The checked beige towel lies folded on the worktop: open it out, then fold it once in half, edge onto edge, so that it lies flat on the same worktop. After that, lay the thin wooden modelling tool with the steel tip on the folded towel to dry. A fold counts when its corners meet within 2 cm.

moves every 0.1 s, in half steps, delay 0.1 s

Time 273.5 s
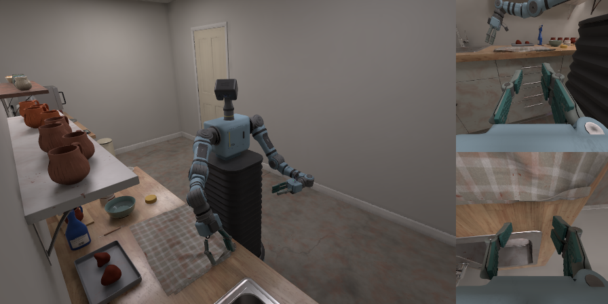C523 R487677425536589471576491564074e461633501 L563687545410500455455500590036e574674613

R477516498499496502500
R470524500497494501500
R469528501497494501500
R475528502499494502500
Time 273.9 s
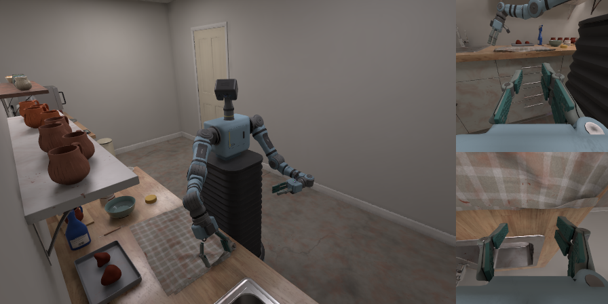C523 R483681424536589471574492567088e460633501 L564687545410500455455500590036e574674613

R482526501
R491520500
R498514499
R500508500
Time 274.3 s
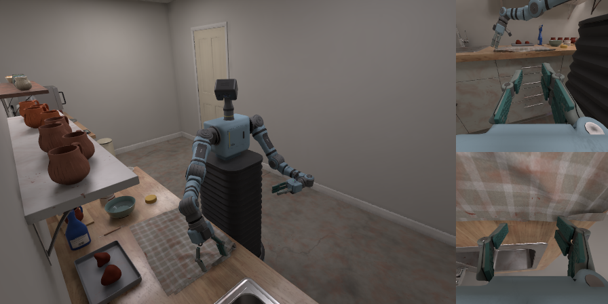C523 R480686425536589472572492568088e458633501 L564687545410500455455500590036e574674613

hold
hold
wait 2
R499504502
R499508502
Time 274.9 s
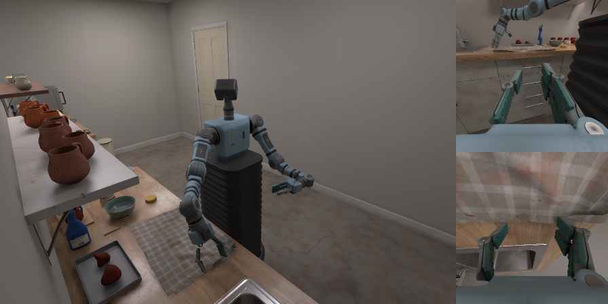C523 R480687424536589472573492568088e459632501 L563687545410500455455500590036e574674613

R499508502
R500508500
R500510500
R500508500
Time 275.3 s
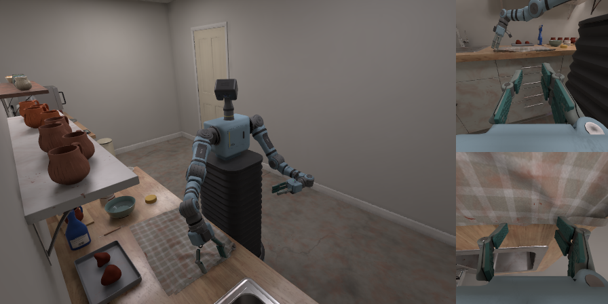C523 R480688425536589472573492568088e459633501 L563687545410500455455500590036e574674613

R500500500
hold
hold
R500500500
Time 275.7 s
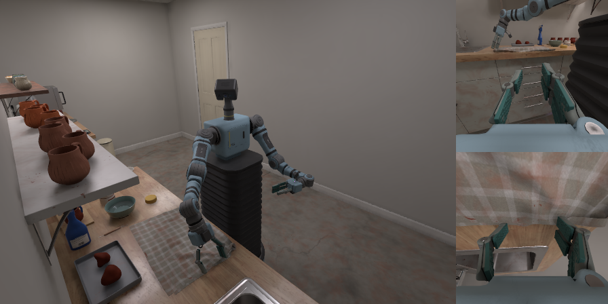C523 R480688425536589472573493568088e459632501 L564687545410500455455500590036e574674613

hold
hold
hold
R500504500
R502506501
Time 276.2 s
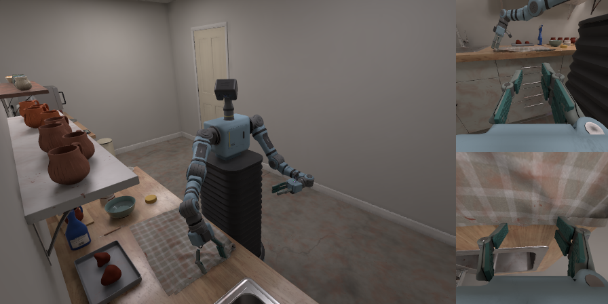C523 R480688425536589472573493568088e459632501 L564687545410500455455500590036e574674613

hold
hold
R500506500
hold
hold
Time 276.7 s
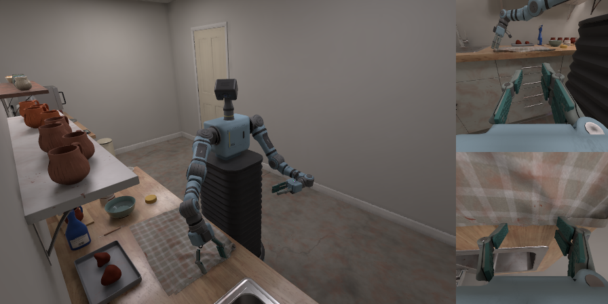C523 R480688425536589471573493568088e459632501 L563687546410500455455500590036e574674613

R504506502500500500506
R505508502500500500512
R507510505
R508510506500500500517
